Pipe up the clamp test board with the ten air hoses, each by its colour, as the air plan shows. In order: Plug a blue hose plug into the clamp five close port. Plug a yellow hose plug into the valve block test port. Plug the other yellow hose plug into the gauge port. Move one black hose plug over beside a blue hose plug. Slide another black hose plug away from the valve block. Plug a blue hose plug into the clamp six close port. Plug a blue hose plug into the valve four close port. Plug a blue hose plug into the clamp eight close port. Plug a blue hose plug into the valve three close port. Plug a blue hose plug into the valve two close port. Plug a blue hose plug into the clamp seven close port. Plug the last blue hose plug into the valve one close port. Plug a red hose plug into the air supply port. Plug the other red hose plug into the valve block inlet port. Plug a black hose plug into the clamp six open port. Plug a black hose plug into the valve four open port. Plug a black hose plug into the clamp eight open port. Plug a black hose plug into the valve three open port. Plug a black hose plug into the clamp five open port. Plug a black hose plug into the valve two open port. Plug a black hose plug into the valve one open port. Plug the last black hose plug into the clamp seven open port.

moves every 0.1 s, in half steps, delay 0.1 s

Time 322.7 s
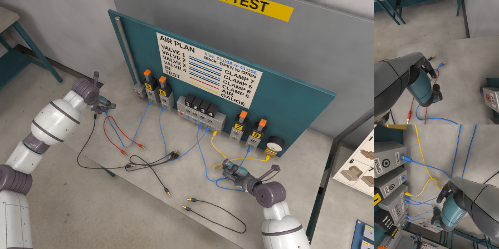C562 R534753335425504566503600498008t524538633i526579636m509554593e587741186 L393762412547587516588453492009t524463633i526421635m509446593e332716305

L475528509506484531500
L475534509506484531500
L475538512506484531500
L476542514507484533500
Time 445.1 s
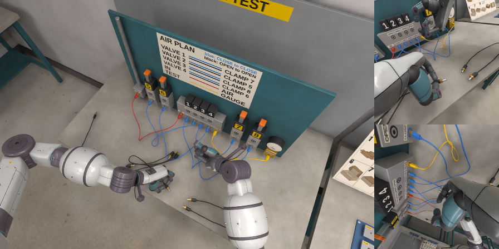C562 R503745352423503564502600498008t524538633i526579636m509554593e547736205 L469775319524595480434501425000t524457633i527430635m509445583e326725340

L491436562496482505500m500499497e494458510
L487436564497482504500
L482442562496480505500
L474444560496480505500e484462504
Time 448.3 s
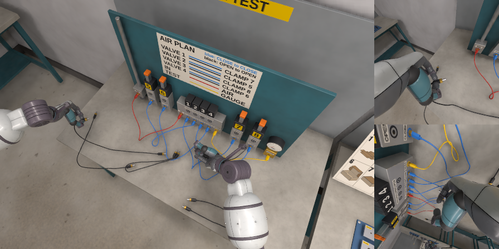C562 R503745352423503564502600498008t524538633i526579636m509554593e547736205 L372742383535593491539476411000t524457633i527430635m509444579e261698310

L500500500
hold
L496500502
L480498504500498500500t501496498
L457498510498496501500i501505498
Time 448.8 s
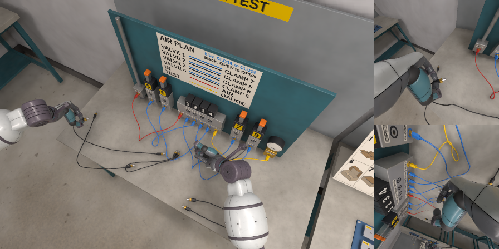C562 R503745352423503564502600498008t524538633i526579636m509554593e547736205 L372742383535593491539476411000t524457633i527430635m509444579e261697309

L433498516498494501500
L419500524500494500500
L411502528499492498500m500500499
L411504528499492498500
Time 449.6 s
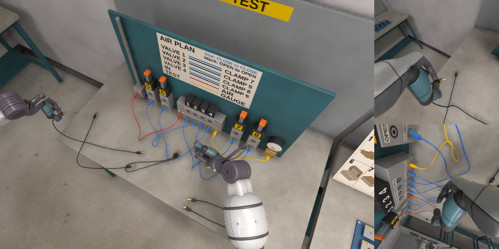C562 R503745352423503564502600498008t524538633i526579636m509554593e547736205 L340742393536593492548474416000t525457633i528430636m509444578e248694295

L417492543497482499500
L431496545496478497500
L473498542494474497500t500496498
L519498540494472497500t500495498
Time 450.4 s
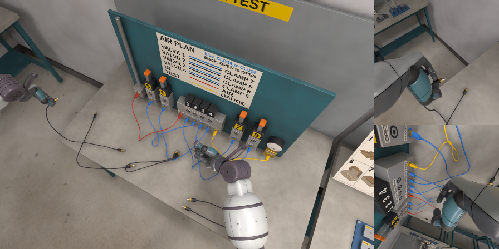C562 R503745352423503564502600498008t524538633i526579636m509554593e547736205 L336740411542591497570466437000t525456633i528430636m509444578e260697308

L583502539495482496500t500491496i501509495e567506564
L585502531495482496500i502510495
L590500515496486497500i502510494
L596498500498490496500
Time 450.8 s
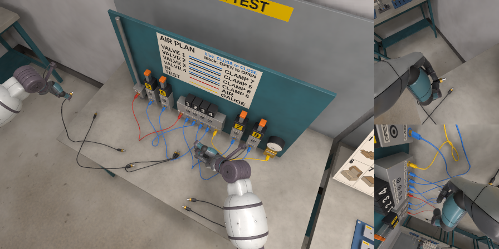C562 R502745353423503564502600498008t524538633i526579636m509554593e547736205 L353741418545589498575461447000t524456633i528430636m509444578e274698321

L595500491498492496500
L593500486496492497500
L589502479496492497500t501494497i502507496e550500532
L588504473496492497500t501497498i501505497
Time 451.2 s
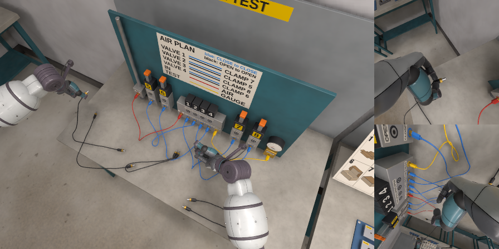C562 R503745352423503564502600498008t524538633i526579636m509554593e547736205 L372741416547588499578458453000t524456633i527430636m509444578e284700328

L586502469495494496500
L587500468495494496500
L586500469496494497500t500496499e550502525
L588500473496494497500
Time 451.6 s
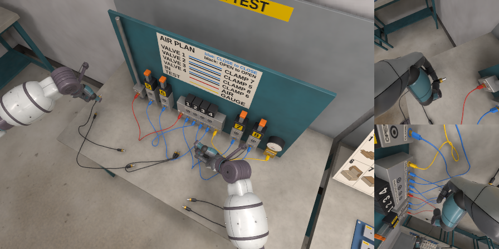C562 R503745352423503564502600498008t524538633i526579636m509554593e547737205 L390741410549587500579455458000t525457633i527430636m509444578e294701333

L589502476496494497500
L591508475495494496500
L589510474497494495500e560506522
L586510473497494495500
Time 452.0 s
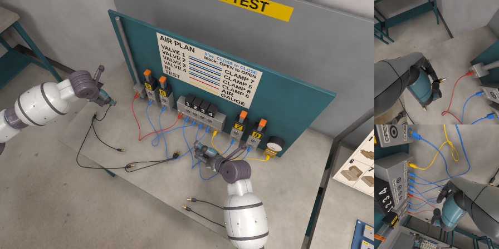C562 R503745352423503564502600498008t524538633i526579636m509554593e547736205 L409742404551586500580453462000t524457633i527430636m509444578e307702338

L586508469495496496500
L586512466495496496500
L586518469498496496500e561508515
L586526473498494496500
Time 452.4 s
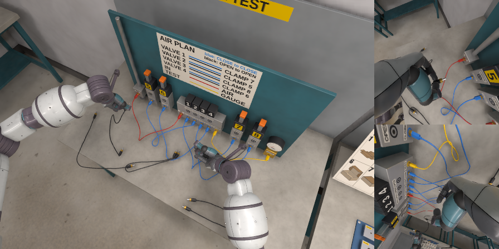C562 R503745352423503564502600498008t524538633i526579636m509554593e547736205 L426744398554584499579449466000t524457633i527430636m509444578e319704342

L586528482495494496500
L585528492495496496500
L580530513499504494500t500496498
L575534532502512492500t500495498i501505497e557512505
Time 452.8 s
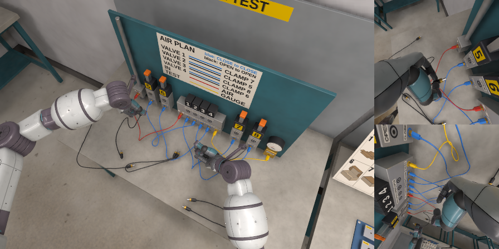C562 R503745352423503564502600498008t524538633i526579636m509554593e547736205 L444750395556583499579447470000t524457633i527430636m509444578e334708344

L562532543504514491500t500494497i501506496
L552524545505514493500t500493497i501507496
L536518537506512494500t501492496i502508495
L524512528504508495500t501491496i502509495
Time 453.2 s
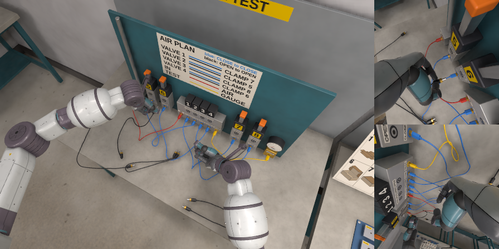C562 R503745353423503564502600498008t524538633i526579636m509554593e547736205 L457756403559580494573443462000t524457633i527430635m509444578e344710344

L511508517503504496500t501490496i502510495
hold
Lt500493497i501508496
Lt500496498i501505497
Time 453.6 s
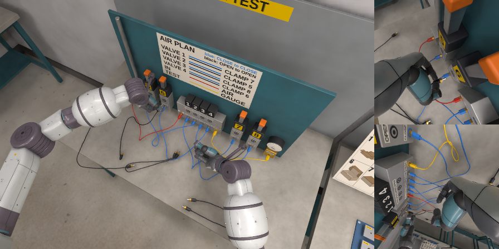C562 R503745352423503564502600498008t524538633i526579636m509554593e547736205 L459757406560579493571443459000t525456633i527430636m509444578e345711344

L499498503
L502496512496496505500
L505494525492492507500
L510496526493494504500t500495498i501506497
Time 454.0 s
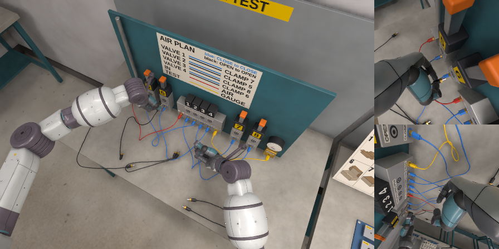C562 R502745352423503564502600498008t524538633i526579636m509554593e547736205 L459757407559580493573443461000t524456633i528430636m509444578e349709344

L510498522496498502500
L508500514e519488501
L503498510
L502500508
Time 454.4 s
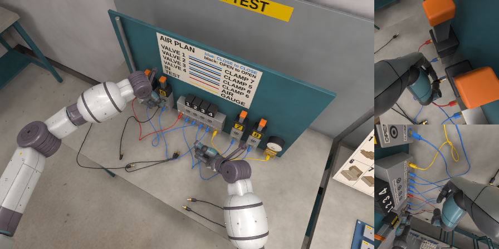C562 R503745353423503564502600498008t524538633i526579636m509554593e547736205 L461756411558581492574443464000t524457633i528430636m509444578e353708344

L505500509
L505500509
L505498509
Lt502494497i501507496
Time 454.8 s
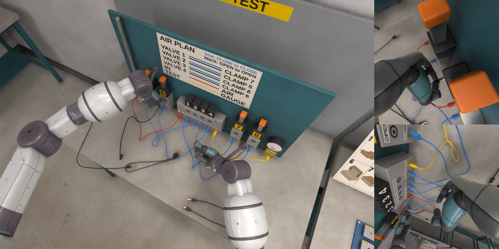C562 R502745352423503564502600498008t524538633i526579636m509554593e547736205 L461756413558581492574443464000t523456633i528430636m509444578e355707344

Lt502493497i501508495
Lt503492497i502509495
Lt503491496i502510494
Lt503490496i502511494
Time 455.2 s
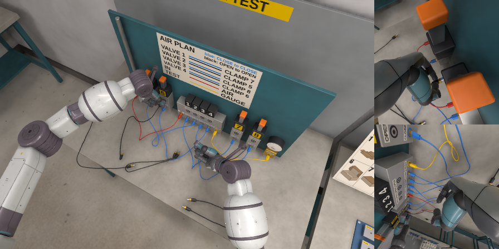C562 R503745352423503564502600498008t524538633i526579636m509554593e547736205 L461756413558581492574443464000t523456633i528430636m509444578e355707344

L499500498
L495500491
L493504488t503492497i502509495
L492504486t502495498i501506497
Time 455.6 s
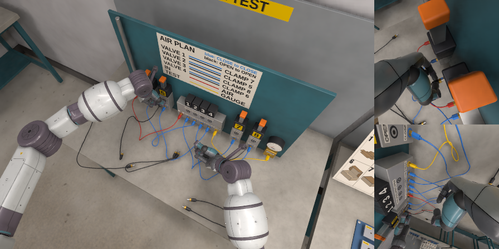C562 R503745353423503564502600498008t524538633i526579636m509554593e547736205 L461756412558581492574443464000t523456633i528430636m509444578e353708344

L495504491t502496498i500505497
hold
hold
hold
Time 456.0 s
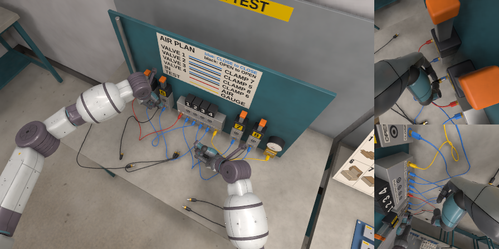C562 R503745352423503564502600498008t524538633i526579636m509554593e547736205 L460757411558581492574443464000t524457633i527430636m509444578e352708344

L502500504
L503500505
L504500507
L504500507
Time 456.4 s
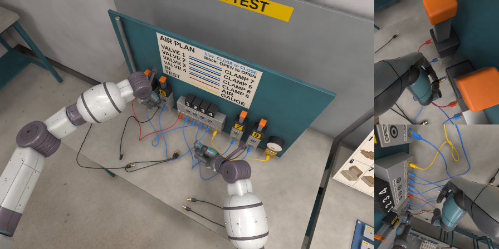C562 R503745352423503564502600498008t524538633i526579636m509554593e547736205 L460757411558581492574443464000t524457633i527430636m509444578e353708344

L502500508
L504498507
L504498507
L504500507
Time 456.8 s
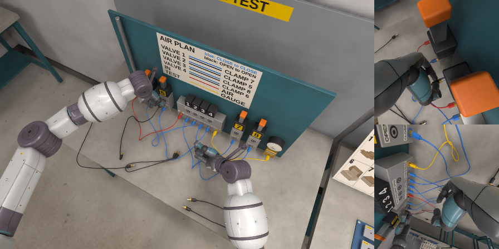C562 R503745353423503564502600498008t524538633i526579636m509554593e547736205 L461757413558581492574443464000t524457633i527430636m509444578e355708344

L501500506t501494498
Li501506496
Lt502492497i502507496
L502502504i502509495
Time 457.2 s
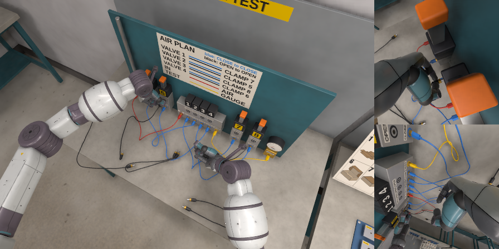C562 R503745352423503564502600498008t524538633i526579636m509554593e547736205 L461757413558581492574443464000t523457633i527430636m509444578e355708344

Lt503490496i502510495
L498500496t503490495i502511494
L494500489
L493500483t502491496i501509495
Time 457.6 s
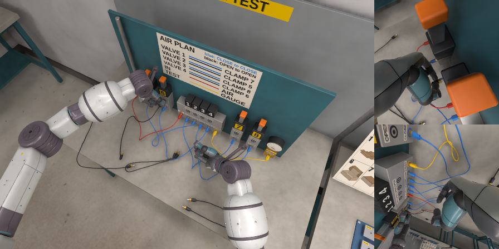C562 R503745352423503564502600498008t524538633i526579636m509554593e547736205 L461757413558581492574443464000t524457633i528430636m509444578e354708344

L494500481t501494498i500506497
Lt501495498i500505497
hold
hold
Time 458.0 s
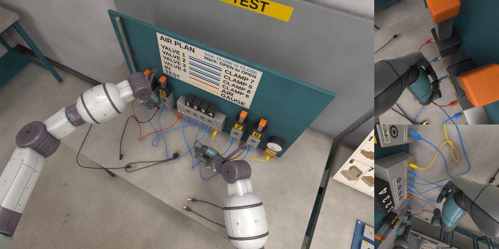C562 R503745352423503564502600498008t524538633i526579636m509554593e547736205 L460757410558581493574443464000t524457634i527430636m509444578e352709344

hold
hold
L499500498
hold
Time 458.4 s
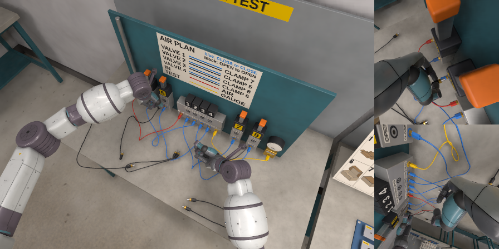C562 R503745352423503564502600498008t524538633i526579636m509554593e547736205 L460757410558581492574443464000t524457633i527431636m509444578e352709344

L502498504
L504496507
L507498508
L507500508
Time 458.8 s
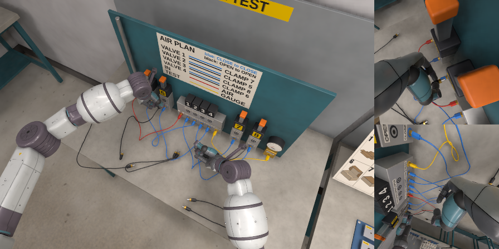C562 R503745352423503564502600498008t524538633i526579636m509554593e547736205 L460756411558581492574443464000t524457633i527431636m509444578e353709344

L508500510
L506500511
L505500509
L504500507
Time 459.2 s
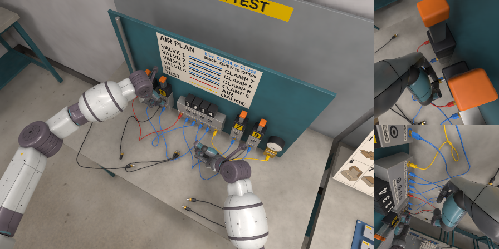C562 R503745352423503564502600498008t524538633i526579636m509554593e547736205 L462757413558581492574443464000t524457633i527431636m509444578e355708344

L503498505
hold
hold
Lt502494497
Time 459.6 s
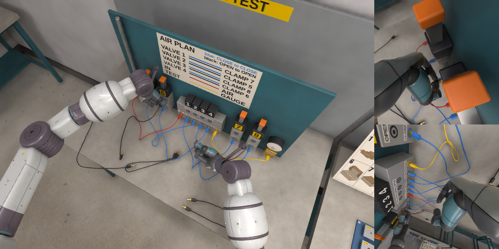C562 R503745352423503564502600498008t524538633i526579636m509554593e547736205 L462756413558581492574443464000t524457633i527431636m509444578e356708344

Lt502492496i502507496m500500501
L501502502502498499500t502487493i502512493m500500502
L504500503504496498500t504481490i504518489m500500501e496494502
L503500505505496497500
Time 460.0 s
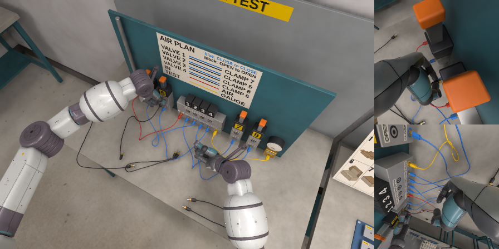C562 R503745352423503564502600498008t524538633i526579636m509554593e547736205 L462757413559581493574443464000t524456633i527431636m509444580e355708344

L504498507505496497500m500500499
L505498509t504479488i505520487
L507498512
hold
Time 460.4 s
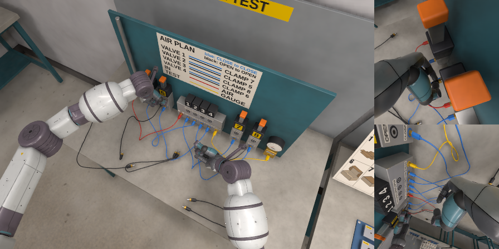C562 R503745352423503564502600498008t524538633i526579636m509554593e547736205 L463757414560580497574443464000t524456633i527431636m509444579e355708344

hold
L502498508
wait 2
L505498509
L507500512
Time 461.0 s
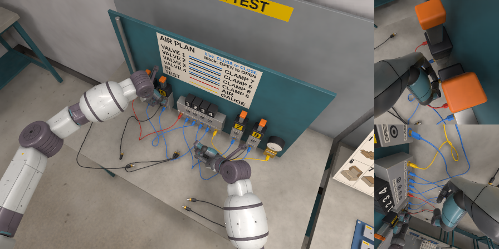C562 R502745352423503564502600498008t524538633i526579636m509554593e547736205 L463756415560580497574443464000t523456633i527430636m509444579e356708344

L508500514
L509498513
L509498513
L509498516
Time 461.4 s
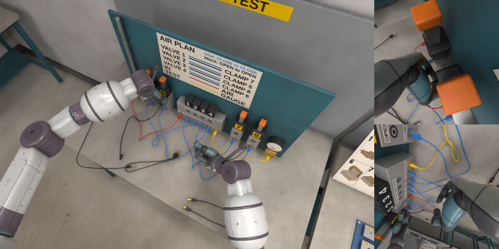C562 R502745352423503564502600498008t524538633i526579636m509554593e547736205 L464756416560580497574443464000t523455633i527430636m509444579e357708344

hold
hold
hold
L507500508
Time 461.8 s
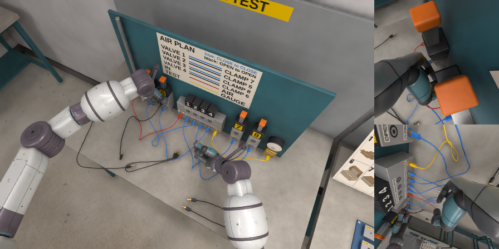C562 R502745352423503564502600498008t524538633i526579636m509554593e547736205 L464756416560580497574443464000t521455633i527430636m509444579e358708344

L504500503
L502500499
L500500496
hold
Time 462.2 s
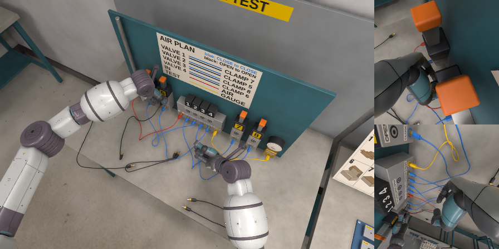C562 R503745353423503564502600498008t524538633i526579636m509554593e547736205 L464756416560580497574443464000t522455633i527430636m509444579e356708344

hold
L501498497
hold
Lt503484492i503516490
Lt501494497i501506497
Lt499500500i499500500
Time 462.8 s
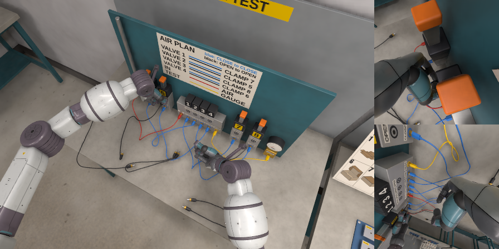C562 R503745353423503564502600498008t524538633i526579636m509554593e547736205 L464757416560580497574443464000t523455633i529430637m509444579e356708344

Lt499501500i498500500
Lt500502500i500499500
Li500499500
Lt500504500i499497499
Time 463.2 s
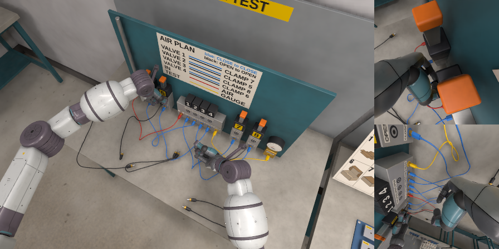C562 R503745352423503564502600498008t524538633i526579636m509554593e547736205 L464756416560580497574443464000t523457633i527428637m509444579e356708344

Lt500506500i498492499m500501504
Lt501506500i499491498m500500507
Lt501503500i499495499m500500507
Lt501500500i500499500m500500508
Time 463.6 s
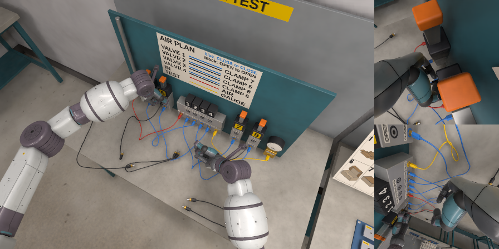C562 R503745352423503564502600498008t524538633i526579636m509554593e547736205 L464756416560580497574443464010t523463633i526420635m509445585e356708344

Li500501500m500501506
Li500501500m500501505
Lm500500503
hold
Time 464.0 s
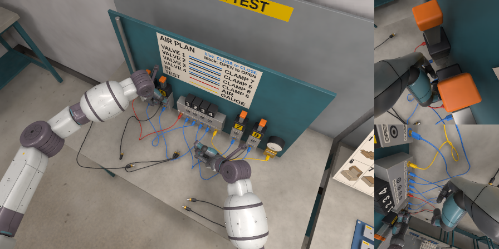C562 R503745352423503564502600498008t524538633i526579636m509554593e547736205 L464756416560580497574443464009t524462633i526421635m509446592e356708344

hold
L491492500
L483482498
L471474493
L466472484
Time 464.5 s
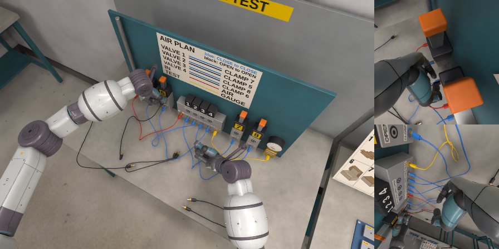C562 R503745353423503564502600498008t524538633i526579636m509554593e547736205 L461753415560580497574443464009t524462633i526421635m509445593e353707345

L463474475
L468476472e455488502
L480486481
L492494493
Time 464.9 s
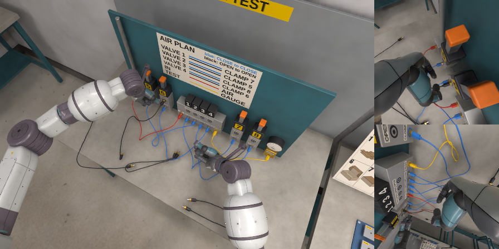C562 R502745352423503564502600498008t524538633i526579636m509554593e547736205 L454748411560580498574443464009t524462633i526421635m509445593e344705345

hold
hold
R514500492 L486500487502500504500
R529498482 L468496472505498509500
